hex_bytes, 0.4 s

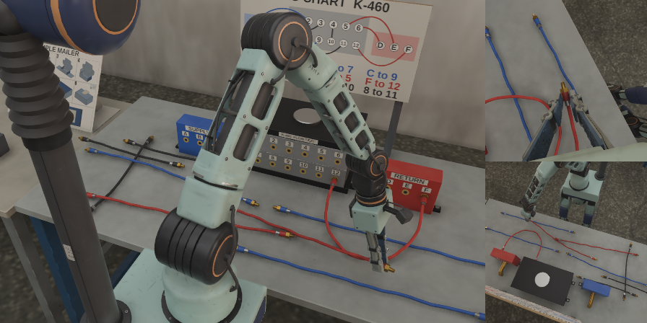R 328 850 724, 24 96 -14, -55 1 -84, 18. Base. Camera 1782, 0 61 80, 100 0 0

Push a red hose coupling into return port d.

7CA5E169493B7FC3D9FFF800800800
